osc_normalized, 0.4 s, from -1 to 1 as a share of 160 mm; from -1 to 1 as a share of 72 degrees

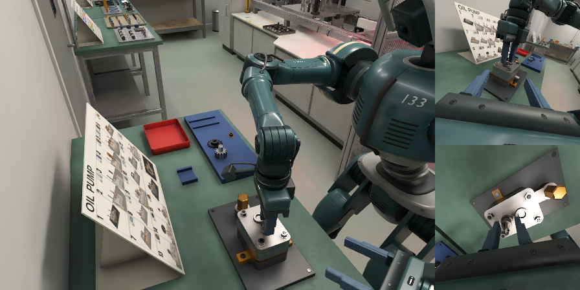R 469 75 115, 0 1 -100, -28 -96 -1, 31. L 395 220 138, 45 -88 -13, -89 -45 -1, 75. Base. Camera 725 446 631, -29 -76 -57, -93 37 -2

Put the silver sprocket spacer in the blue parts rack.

[-0.002, 0.004, -0.017, 0.000, 0.000, 0.000, 0.78, 0.000, 0.000, 0.000, 0.000, 0.000, 0.000, -0.36, 0.000, 0.000, 0.000]
